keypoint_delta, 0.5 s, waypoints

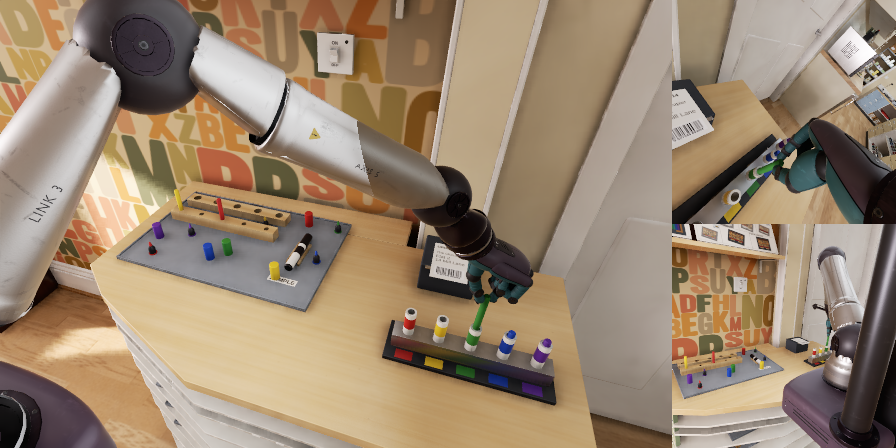R 247 469 441, 2 100 1, 100 -2 7, 1, tips 16 34 124, 16 56 126, 7 45 63, -10 43 56, -22 41 51. Base. Camera 643, 0 59 80, 100 0 0

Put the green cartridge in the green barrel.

R499558500506499501497500500t501511497i502489496m500500500r500500500l500500500 B500500500
